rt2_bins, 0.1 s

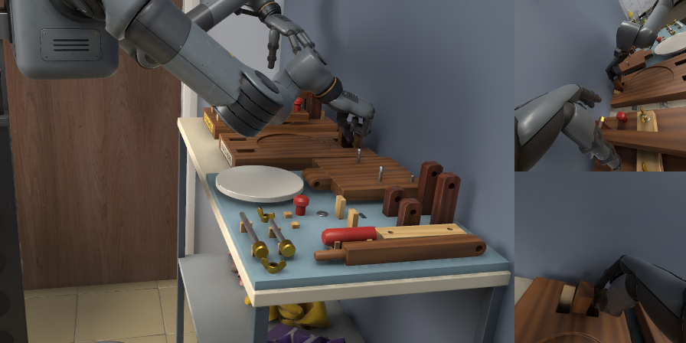R 688 -64 861, 25 19 -95, 87 -48 13, 0, tips 16 35 123, 24 55 124, 6 45 63, -14 42 57. L 652 234 981, 9 -19 -98, -39 90 -21, 96, tips 17 13 122, 29 -106 123, 6 -107 125, -18 -107 121. Base. Camera -91 -1167 1246, 41 85 -34, 91 -41 6

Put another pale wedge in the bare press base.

0 129 128 126 126 128 128 255 128 128 128 128 128 128 128 128 128 128 128 128 128 128 128 128 128 128 0 128 128 128 128 128 128 128 128 128 128 128 128 128 128 128
